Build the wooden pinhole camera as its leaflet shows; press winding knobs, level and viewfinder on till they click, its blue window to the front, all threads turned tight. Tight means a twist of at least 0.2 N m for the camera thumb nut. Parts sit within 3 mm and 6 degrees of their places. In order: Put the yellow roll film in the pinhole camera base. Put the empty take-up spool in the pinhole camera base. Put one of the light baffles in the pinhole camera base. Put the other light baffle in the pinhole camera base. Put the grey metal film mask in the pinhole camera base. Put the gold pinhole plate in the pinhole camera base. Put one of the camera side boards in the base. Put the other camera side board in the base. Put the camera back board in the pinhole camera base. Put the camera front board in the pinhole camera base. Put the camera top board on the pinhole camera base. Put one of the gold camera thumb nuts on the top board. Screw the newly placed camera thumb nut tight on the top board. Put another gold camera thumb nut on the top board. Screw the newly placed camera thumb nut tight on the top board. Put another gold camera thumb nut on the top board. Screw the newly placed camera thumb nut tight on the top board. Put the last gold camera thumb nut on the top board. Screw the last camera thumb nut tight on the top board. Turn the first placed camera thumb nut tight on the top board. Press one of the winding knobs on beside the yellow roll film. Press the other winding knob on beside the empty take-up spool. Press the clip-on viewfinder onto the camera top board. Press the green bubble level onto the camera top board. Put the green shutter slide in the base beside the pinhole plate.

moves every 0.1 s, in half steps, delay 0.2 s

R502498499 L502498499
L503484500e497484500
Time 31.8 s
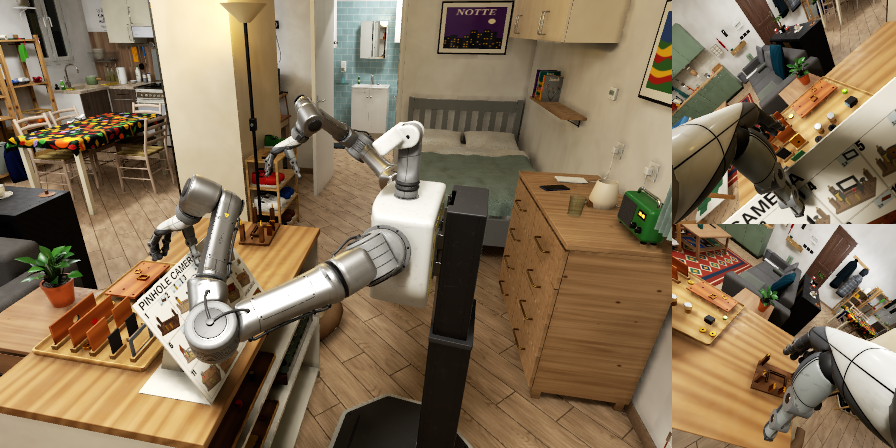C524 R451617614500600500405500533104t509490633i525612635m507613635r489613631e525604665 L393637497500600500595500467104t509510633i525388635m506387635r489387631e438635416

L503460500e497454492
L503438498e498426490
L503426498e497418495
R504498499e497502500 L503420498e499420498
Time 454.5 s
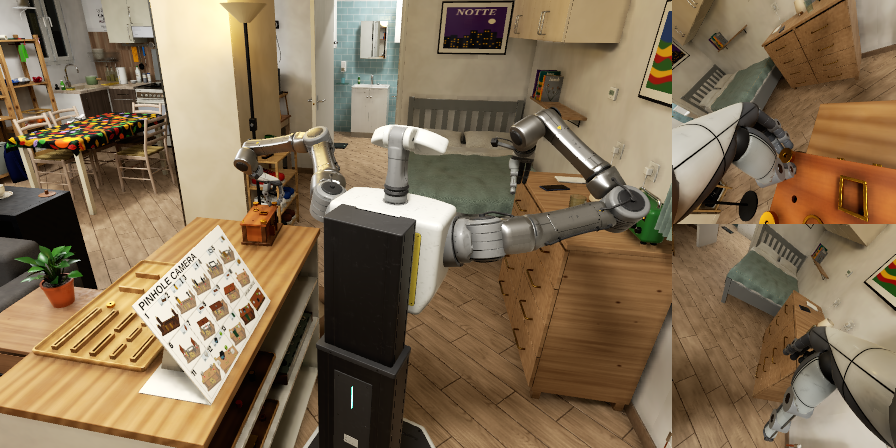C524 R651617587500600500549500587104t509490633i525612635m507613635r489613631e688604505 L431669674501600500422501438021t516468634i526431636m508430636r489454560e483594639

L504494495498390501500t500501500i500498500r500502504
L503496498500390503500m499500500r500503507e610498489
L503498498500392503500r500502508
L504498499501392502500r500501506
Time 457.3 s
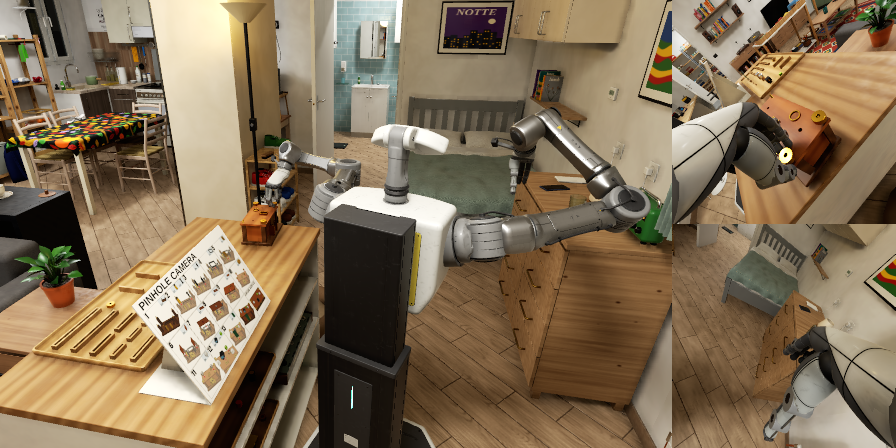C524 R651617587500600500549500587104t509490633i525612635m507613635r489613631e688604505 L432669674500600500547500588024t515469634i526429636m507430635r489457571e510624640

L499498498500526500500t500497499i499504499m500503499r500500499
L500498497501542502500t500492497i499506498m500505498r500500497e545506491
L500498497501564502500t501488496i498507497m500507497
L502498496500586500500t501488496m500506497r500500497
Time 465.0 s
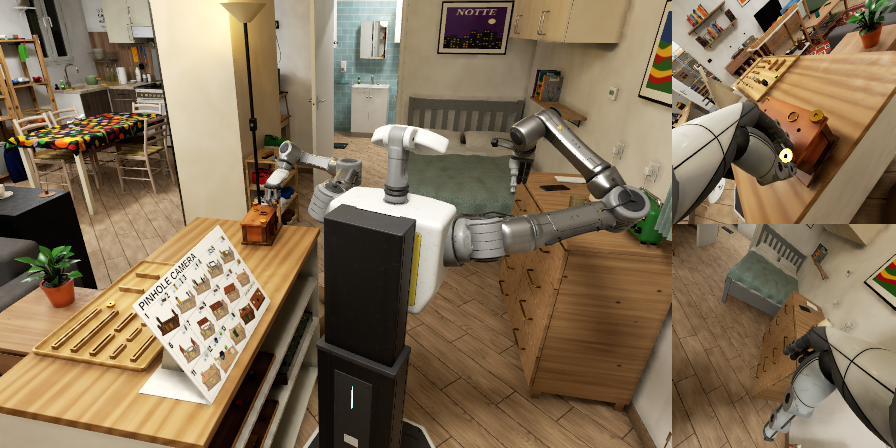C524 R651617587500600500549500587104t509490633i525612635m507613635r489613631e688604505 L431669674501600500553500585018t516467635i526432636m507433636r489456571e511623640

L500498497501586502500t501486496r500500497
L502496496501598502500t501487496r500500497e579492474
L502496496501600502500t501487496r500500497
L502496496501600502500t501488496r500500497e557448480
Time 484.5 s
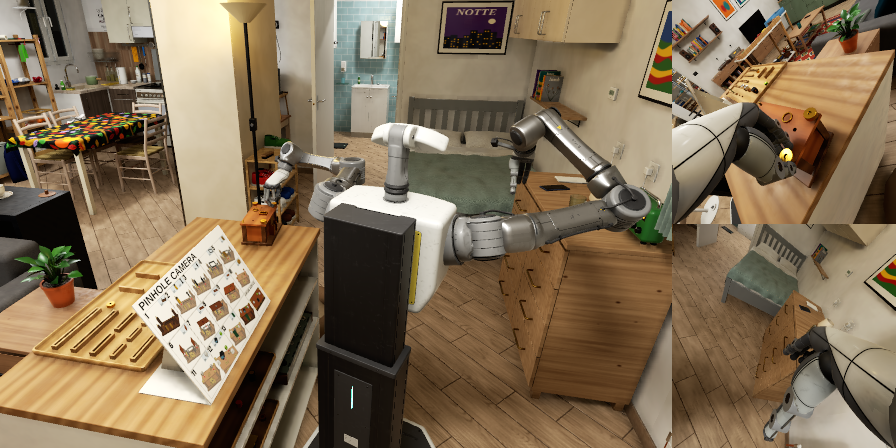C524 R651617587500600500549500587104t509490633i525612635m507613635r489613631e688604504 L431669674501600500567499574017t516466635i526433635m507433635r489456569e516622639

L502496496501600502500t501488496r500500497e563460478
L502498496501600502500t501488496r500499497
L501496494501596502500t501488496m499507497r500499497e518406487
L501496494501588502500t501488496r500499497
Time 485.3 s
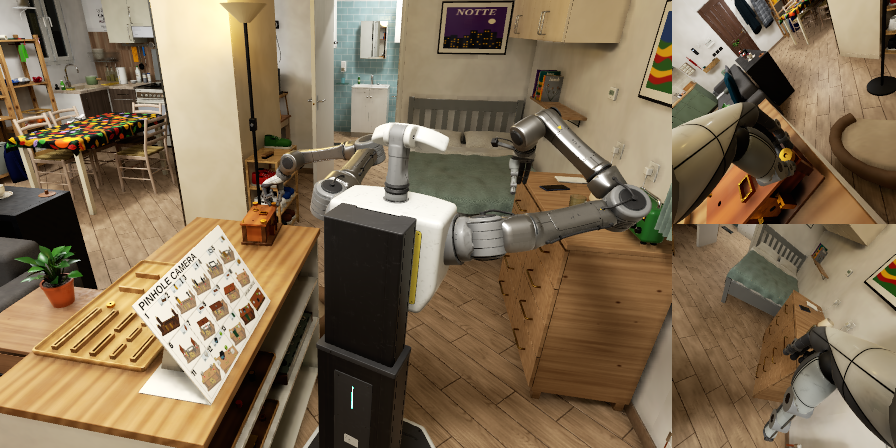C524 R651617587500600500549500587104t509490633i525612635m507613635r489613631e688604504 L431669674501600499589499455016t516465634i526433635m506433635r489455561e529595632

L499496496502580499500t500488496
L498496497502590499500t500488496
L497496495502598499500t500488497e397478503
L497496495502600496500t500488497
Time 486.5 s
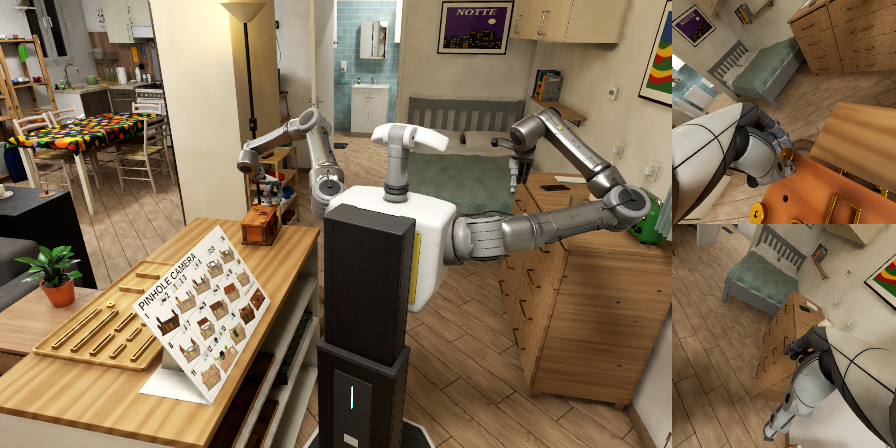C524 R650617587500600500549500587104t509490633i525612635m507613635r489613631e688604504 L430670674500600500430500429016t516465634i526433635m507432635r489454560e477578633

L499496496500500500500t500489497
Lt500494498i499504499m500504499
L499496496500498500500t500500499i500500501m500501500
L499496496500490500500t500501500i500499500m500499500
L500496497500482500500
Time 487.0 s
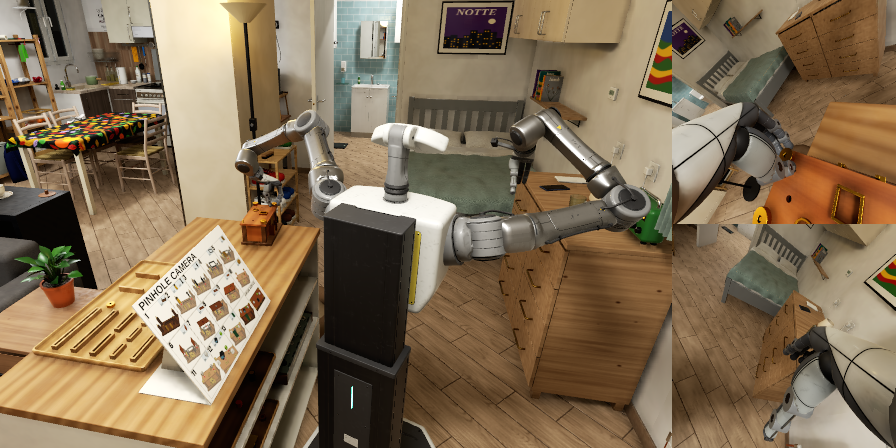C524 R651617587500600500549500587104t509490633i525612635m507613635r489613631e688604504 L430669674500600500426501433017t516465634i526432636m507432636r489454560e476579633

L503498498499460498500t500501500i500499499m500499499e522482497
L503498498500430500500t500501500
L502496496500406500500t499504500i500496500m500496500
L503496498500396500500t499504500m500497500e588478497
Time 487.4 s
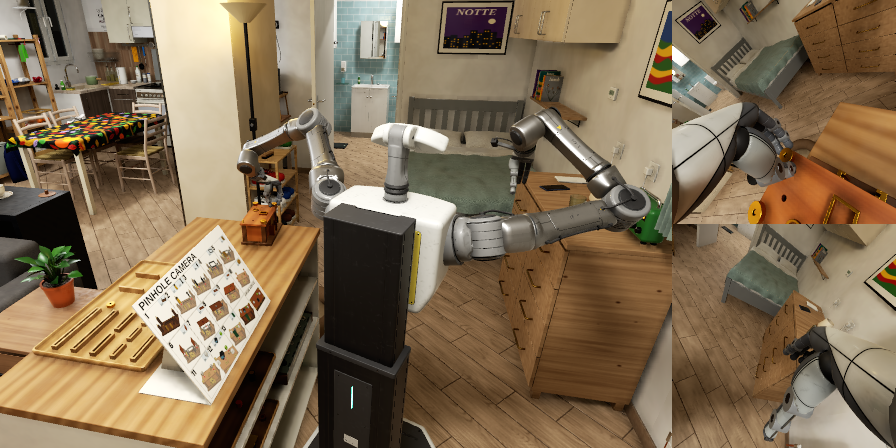C524 R650617587500600500549500587104t509490633i525612635m507613635r489613631e688604504 L431670674501600500442500419020t516467634i526430635m507430635r489454560e478577632

L503496498498394501500i500498500r500501502
L503496498498394501500i499500500r500501506e610500497
L503498498500396503500r500503507
L503498498500402503500r500502507
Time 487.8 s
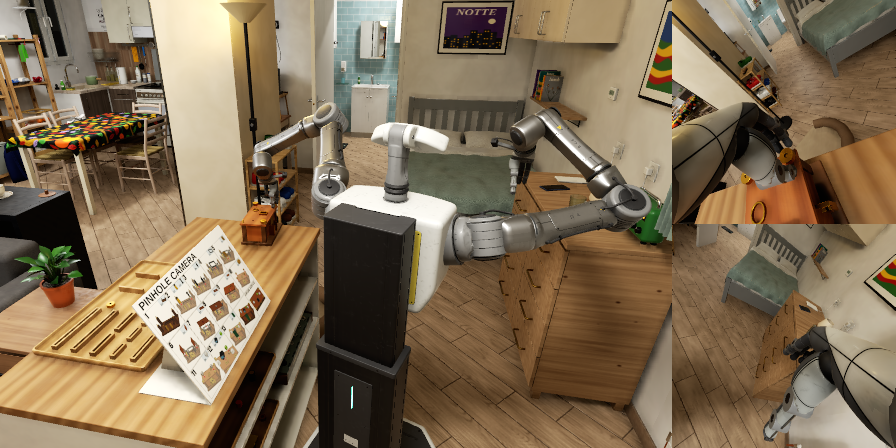C524 R651617587500600500549500587104t509490633i525612635m507613635r489613631e688604504 L431669673501600499510499401028t515471634i526427636m507427635r489455562e493572632

L502498499500410503500r500501505e605548500
L503498500500420503500
L501498502500426503500
L501500502500428503500
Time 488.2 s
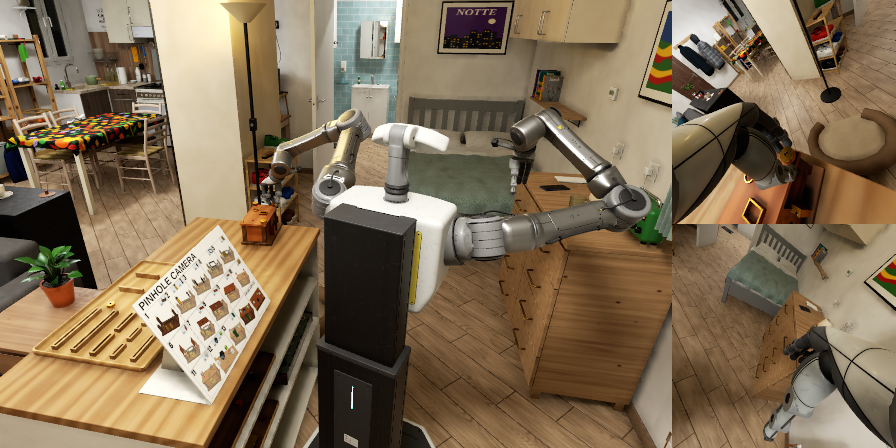C524 R651617587500600500549500587104t509490633i525612635m507613635r489613631e688604504 L431669673502600500570499429028t515471634i525427636m507427635r489457570e514577631

L501502502498424501500
L500502500498418501500
L498502501498408501500e513628508
L498502501498400501500
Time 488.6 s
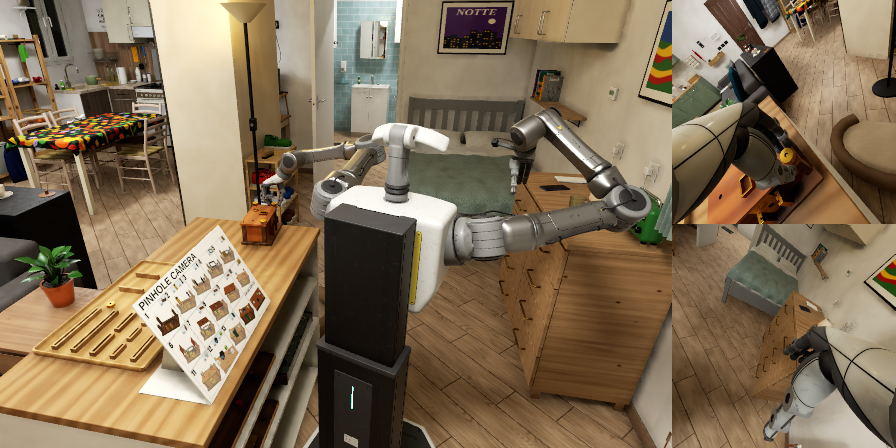C524 R651617587500600500549500587104t509490633i525612635m507613635r489613631e688604504 L432669674502600501596499473028t515471634i525427636m507427635r489457571e530599632

L497502500497396500500
L497502500497394500500e429540528
L497500500497394500500
L496498498497394500500e397502528
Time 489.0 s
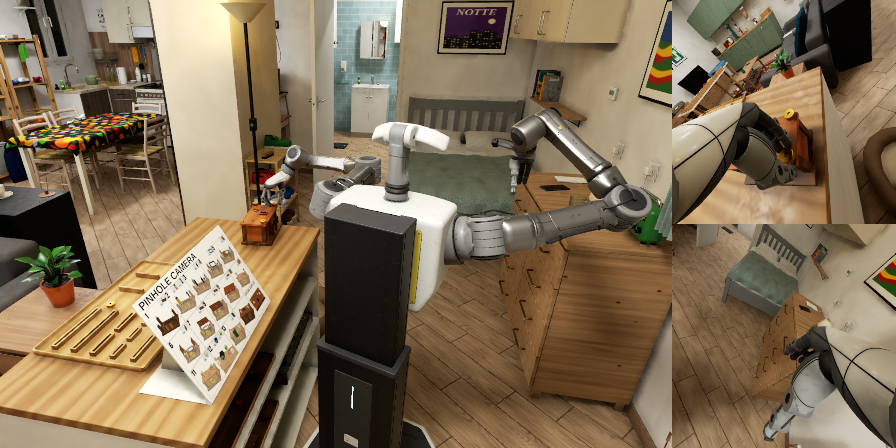C524 R651617587500600500549500587104t509490633i525612635m507613635r489613631e688603504 L432669674501600501591499542028t515471634i525427636m507427635r489457571e529619635

L496496498497418500500
L497498495498456497500
L499500496
hold
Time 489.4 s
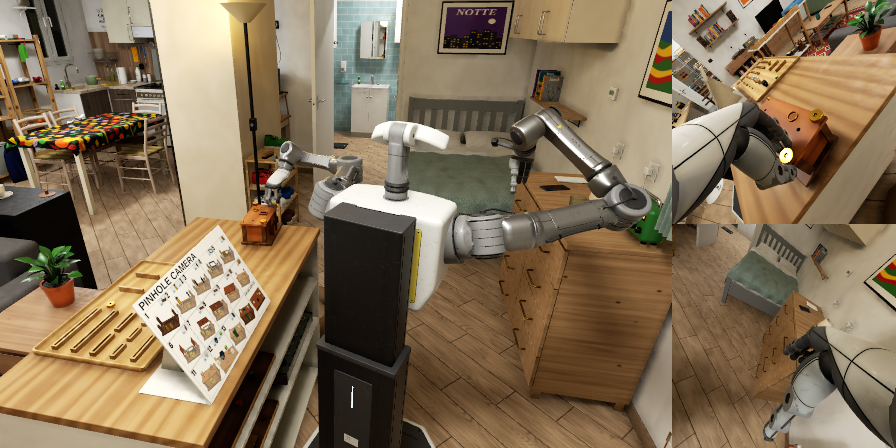C524 R651617587500600500549500587104t509490633i525612635m507613635r489613631e688603504 L431669675499600500548500588028t515471634i525427636m507427635r489457571e512621640

hold
hold
L499498498500502500500t500499500i500502500m500502500
L499498498500504500500t501495500i500506500m500505500
L500498497500510500500t501492500m500508500
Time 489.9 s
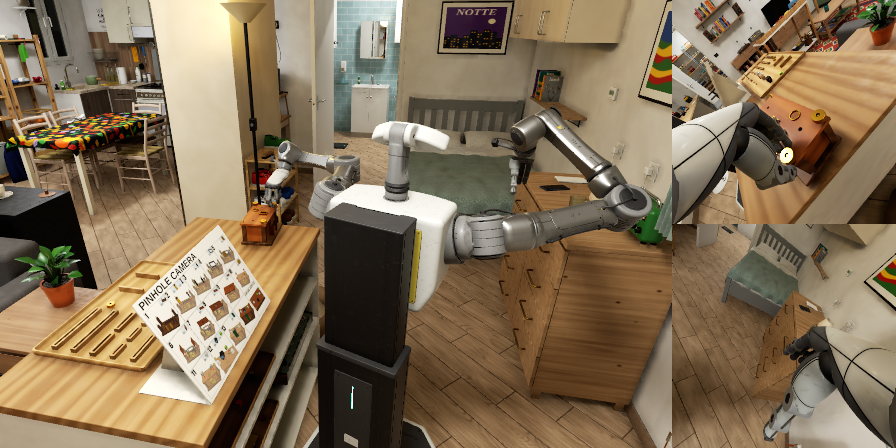C524 R651617587500600500549500587104t509490633i525612635m507613635r489613631e688603504 L431669674501600500546500589028t515471634i525427636m507427635r489457571e509620640

L499498496500514500500t501496500i500506500m500505500
L500498497500526500500t500500499i500502500m500501500
L500500497501540502500t500495498i499504498m500502498r500500499e545500491
L503500498503566500500t501489497i499506498m500504498r500500497
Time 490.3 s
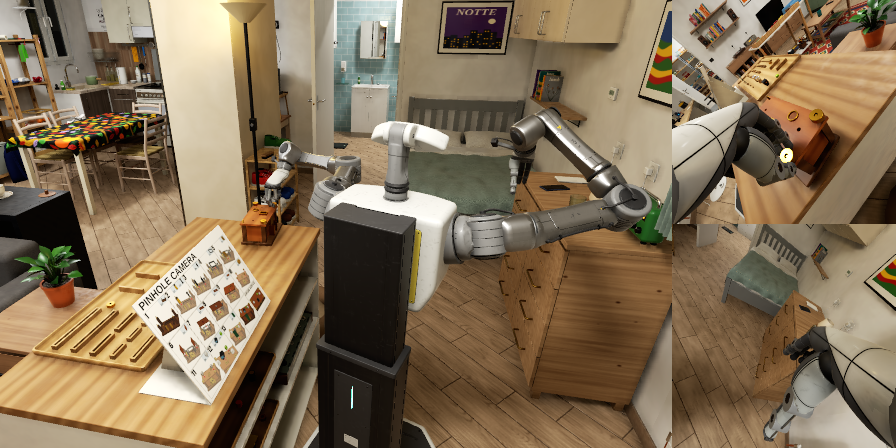C524 R651617587500600500549500587104t509490633i525612635m507613635r489613631e688603504 L431669674501600500552500586019t516467635i526432636m507432636r489457571e511621640

L503498498502586499500t501487497i499507498m500505498
L502496496501598502500t501489497i499507498r500500497e581492473
L502498496501600502500t500490497i499508497r500500497
L502498496501600502500t500490497r500500497e553444478
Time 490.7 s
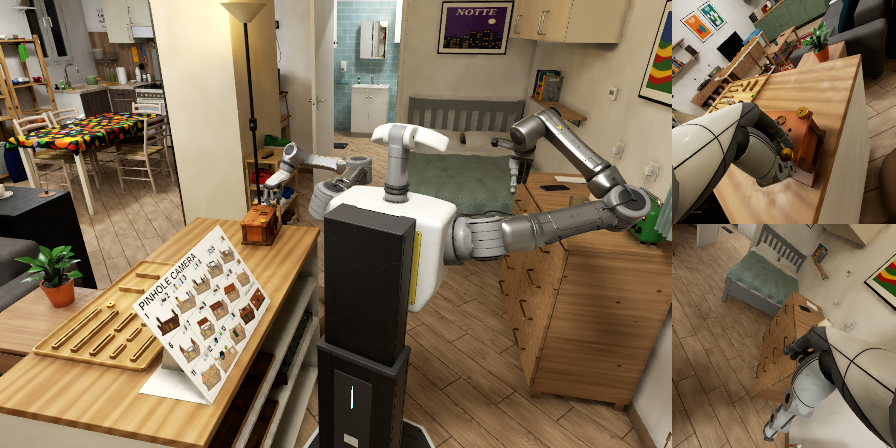C524 R651617587500600500549500587104t509490633i525612635m507613635r489613631e688604504 L431669674502600500582498557017t516465634i526432636m507433635r489457568e522620637

L501498494501598502500t500490497r500499497
L501496494502592503500t500490497r500499497
L499496496501584502500t500490497i498508498r500499497e470368492
L499496496501576502500t500490497
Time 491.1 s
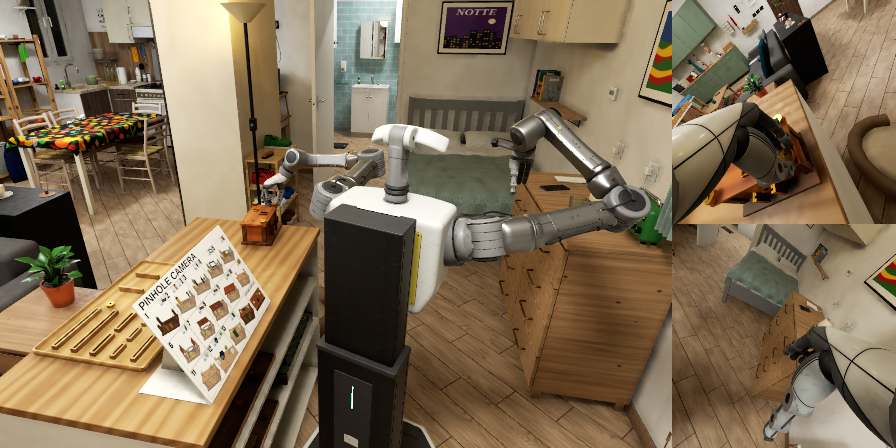C524 R651617587500600500549500587104t509490633i525612635m507613635r489613631e688604505 L431670674502600500600498490016t516465634i526432635m507433635r489456565e532609633

L499496496503572500500t500490497r500499498
L498496494502572499500t500490497
L498498494502576499500t500490498r500498499
L497498495500586497500t500490498
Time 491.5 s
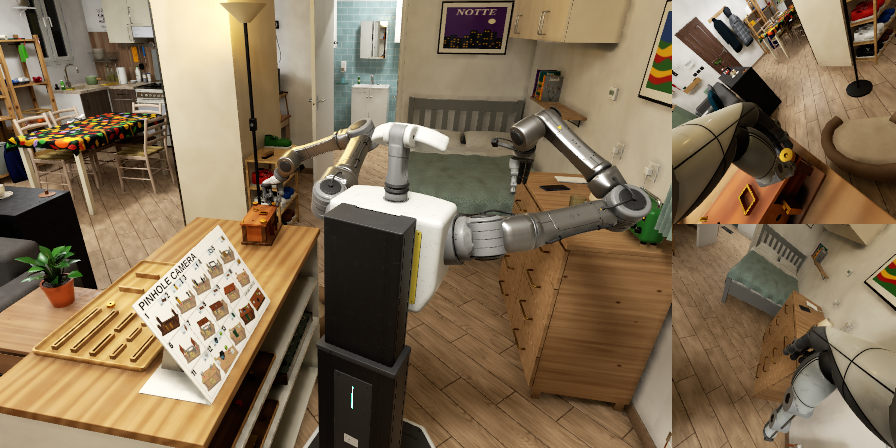C524 R651617587500600500549500587104t509490633i525612635m507613635r489613631e688604504 L431669674500600500579500439017t516465634i526432636m507433635r489455561e521582631

L498496497502594499500t500490498e394468496
L498498497502600499500t500491497
L498498497503600498500t500490497e395498500
L495498496502600496500t500490497
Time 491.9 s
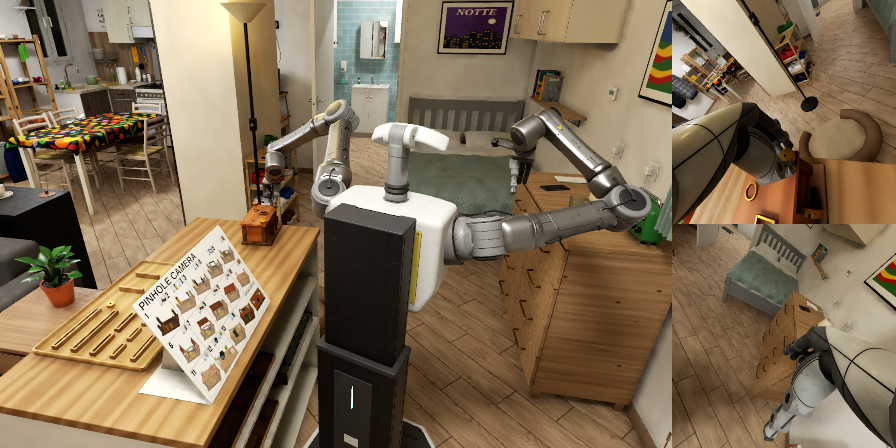C524 R651617587500600500549500587104t509490633i525612635m507613635r489613631e688604504 L431669673500600499532499405016t516465634i526432636m507433635r489453560e500568629

L495496496500600497500t500490497e409522502
L496498498500602497500t500491497
L496498498500594497500t500491497
L497496495500562497500t500490497
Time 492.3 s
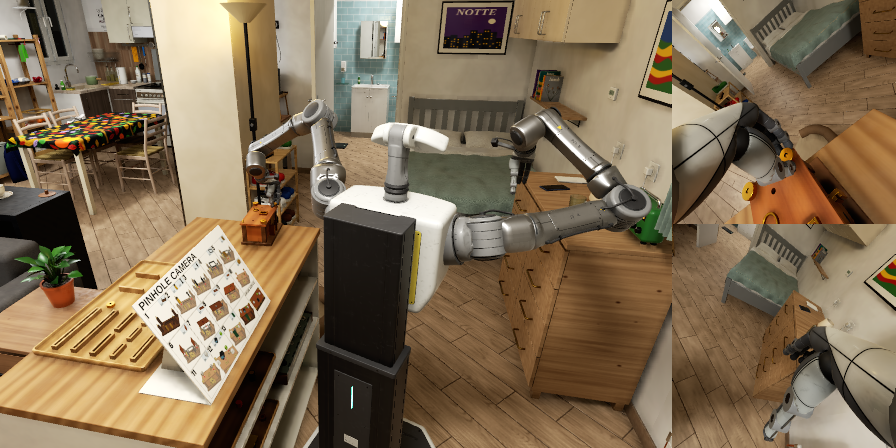C524 R651617587500600500549500587104t509490633i525612635m507613635r489613631e688604504 L431669673500600500463500407016t516465634i526431636m507433635r489453560e482569629

L497496495t500490497
Lt500491497
L499496496500500500500t500491497
Lt500491497
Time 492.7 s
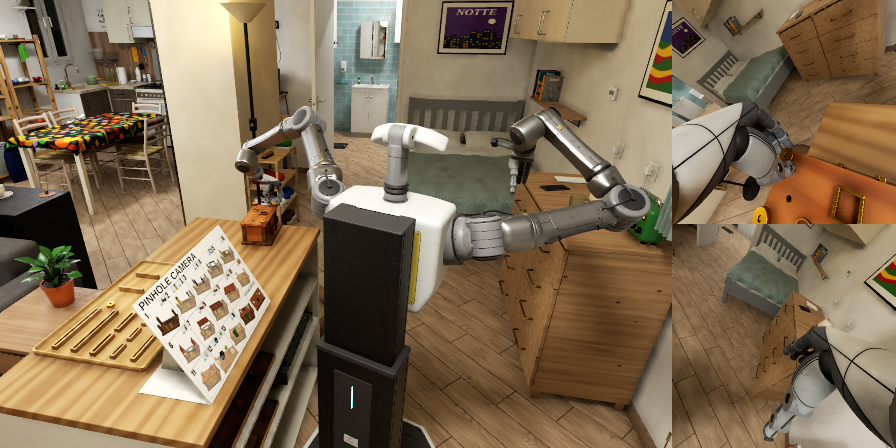C524 R650617588500600500549500587104t509490633i525612635m507613635r489613631e688604504 L430670674501600500426500433016t516465634i526431636m507433635r489453560e473575631

Lt500493498i499507498m500504498
L499496496500498500500t500498499i500502499m500501499
L499496496500494500500t500501500i500499500m500499500
L499496496500488500500
L502496496500476500500t500501500e512486496
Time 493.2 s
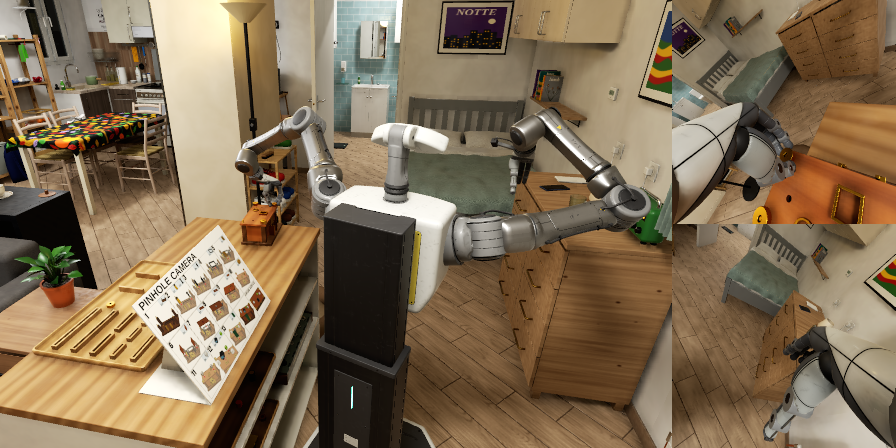C524 R651617587500600500549500587104t509490633i525612635m507613635r489613631e688604504 L430670674500600500426500432017t516465633i526431636m507432635r489453560e473575631

L502498496500444500500t500501500i499500500m500499500
L502498496500414500500t499503500i500497500m500497500
L504496495500396500500i500497500e580470496
L505494497500392500500
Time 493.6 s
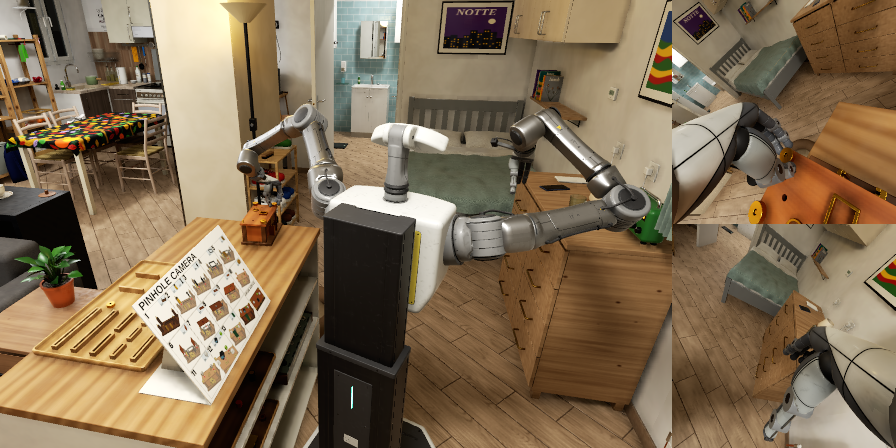C524 R650617587500600500549500587104t509490633i525612635m507613635r489613631e688604504 L430670674501600500441500419021t516467633i526430636m507430636r489453560e476572630

L503496498500392500500r500502503e605492500
L502496499500394503500t500501501r500501505
L502498499500398503500t500502501i500501500r500501506e614520503
L504498499500406503500r500501506
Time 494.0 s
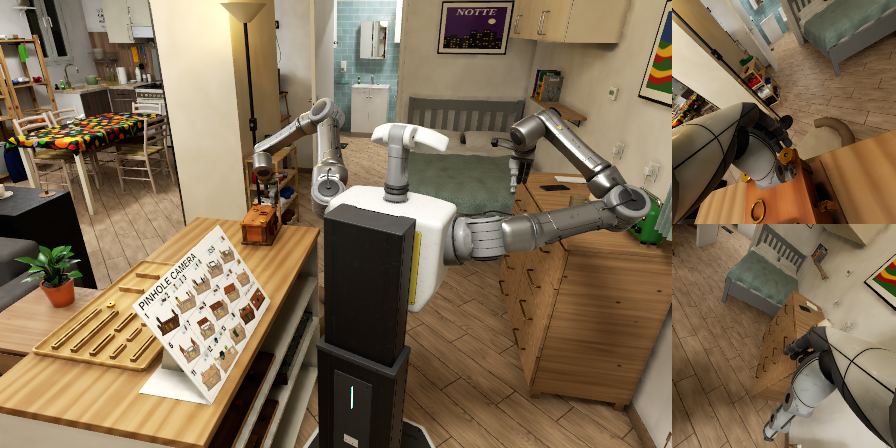C524 R651617587500600500549500587104t509490633i525612635m507613635r489613631e688604504 L431669673502600500512500401026t515469633i526427636m507428636r489454561e493568629

L503498500500416503500r500501505
L501498502500426503500r500501504
L501500502500430503500r500501502
L501502502498426501500
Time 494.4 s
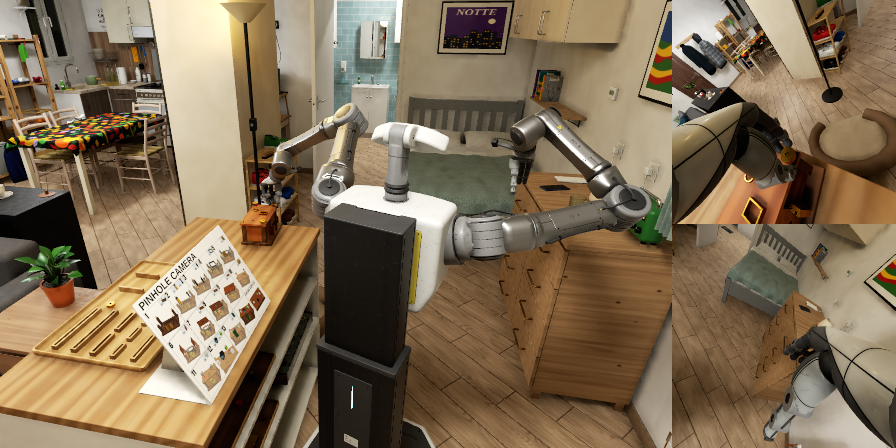C524 R651617587500600500549500587104t509490633i525612635m507613635r489613631e688604504 L431669673502600500571499429027t515471634i526427636m507428636r489456569e514574630

L500502500498418501500
L500502500498410501500
L500502500498402501500e501624512
L498502501497396500500e465586517
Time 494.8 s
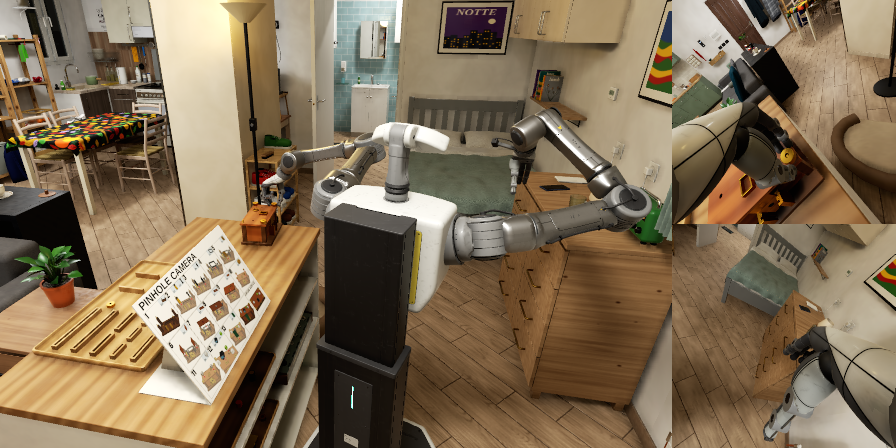C524 R651617587500600500549500587104t509490633i525612635m507613635r489613631e688604504 L431669674502600501597499474027t515471634i526428636m507427636r489456571e531601633

L497500500497394500500
L496500498497392500500e417530528
L496500498497392500500
L497498500497400500500e396492526
